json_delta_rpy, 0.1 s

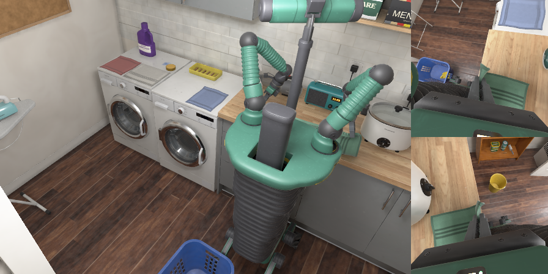R 322 -291 1071, -18 -37 -91, -98 -2 19, 5. L 314 253 1071, -19 36 -91, 98 1 -20, 5. Base. Camera -1240 -323 2205, 64 40 -66, 54 -84 1

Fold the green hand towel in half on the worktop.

{"right": {"position": {"x": 15.1, "y": 0.0, "z": -10.9}, "rotation": {"roll": 0.0, "pitch": 0.3, "yaw": 0.2}, "grip": 0.00}, "left": {"position": {"x": 14.5, "y": 0.2, "z": -10.8}, "rotation": {"roll": 0.3, "pitch": 0.2, "yaw": 0.0}, "grip": 0.00}}
